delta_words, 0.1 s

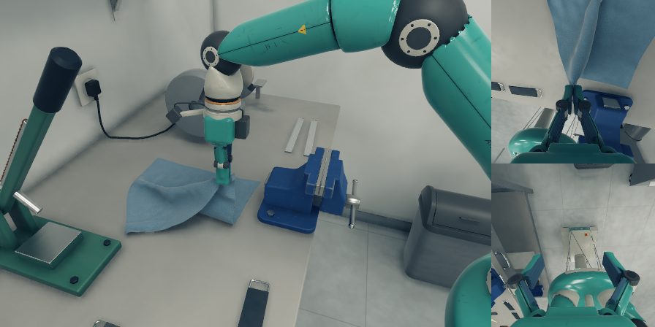R 694 287 692, 0 100 0, 95 0 -31, 96. L -35 393 507, 0 99 -13, 23 13 96, 2. Camera 1418, 1 58 81, 100 -2 0

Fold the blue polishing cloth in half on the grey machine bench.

R away 1 L right 10 down 3 away 17 tipnear 5 ccw 3 tipleft 1 close 2
